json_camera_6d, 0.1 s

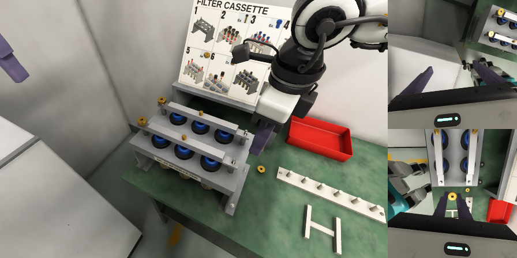R 149 35 402, 0 65 76, 59 -61 52, 27. L -371 -99 303, 0 65 76, 100 4 -4, 128. Base. Head 3 49. Camera 593, 0 -65 -76
{"right": {"position": [0.149, 0.035, 0.402], "rotation": [-0.805, -0.452, 0.384, 0.593, -0.613, 0.522], "gripper": 0.027}, "left": {"position": [-0.371, -0.099, 0.303], "rotation": [0.055, -0.756, 0.652, 0.999, 0.041, -0.036], "gripper": 0.128}, "base": [0.000, 0.000, 0.000], "head": [0.054, 0.860]}

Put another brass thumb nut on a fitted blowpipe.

{"right": {"position": [0.112, 0.032, 0.379], "rotation": [-0.867, -0.377, 0.326, 0.498, -0.655, 0.568], "gripper": 0.000}, "left": {"position": [-0.371, -0.099, 0.303], "rotation": [0.055, -0.756, 0.652, 0.999, 0.041, -0.036], "gripper": 0.128}, "base": [0.000, 0.000, 0.000], "head": [0.057, 0.861]}
